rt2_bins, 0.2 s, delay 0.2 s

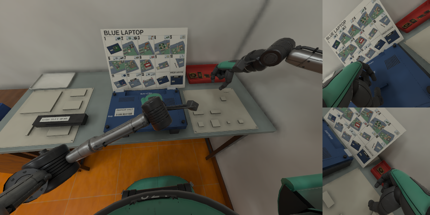R 506 -307 104, 1 1 -100, 94 33 1, 21, tips 14 22 124, 15 72 125, 7 44 74, -10 40 66, -22 39 59. L 413 -24 49, 12 -1 -99, -99 -9 -12, 8, tips 17 -30 106, 18 -64 107, 6 -43 73, -10 -39 64, -21 -39 59. Base. Head -6 46. Camera 137 -8 453, 59 -7 -80, -10 -100 1

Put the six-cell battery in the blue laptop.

0 128 128 128 128 128 128 198 128 128 128 128 128 128 128 128 128 128 128 128 128 128 128 128 128 128 128 128 128 233 128 128 128 128 128 128 128 128 128 128 127 129 128 128 128 128 128 128 128 128
